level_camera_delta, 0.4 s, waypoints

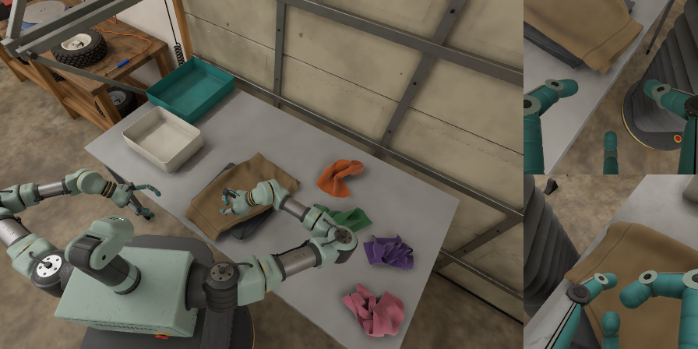R -154 1023 525, -74 67 6, 40 37 84, 10, tips 0 0 147, 17 9 109, -17 10 108. L -437 1023 543, 74 67 -6, 27 -38 -88, 85, tips 0 51 146, 44 -25 147, -44 -25 147. Base. Camera 1959, 0 83 56, 100 0 0

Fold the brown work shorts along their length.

R500500501500500500501t500501499i500500500m500500501 L501500501500500500501t500500500i500500500m500500500 B515562365
